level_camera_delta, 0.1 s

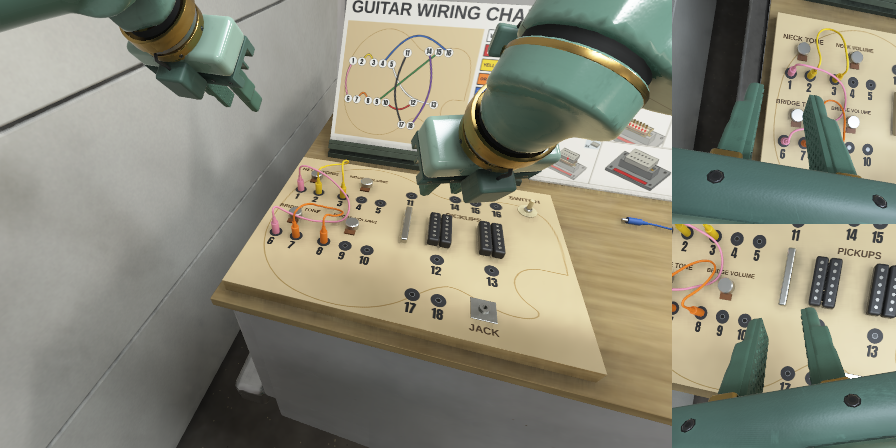R 126 231 316, -5 82 58, 100 -1 9, 27. L -127 173 427, 22 77 60, 94 0 -34, 32. Base. Head 0 43. Camera 408, 0 68 73, 100 0 0

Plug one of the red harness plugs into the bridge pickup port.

R501500500 L501500500500500500500 B490483510 E500500
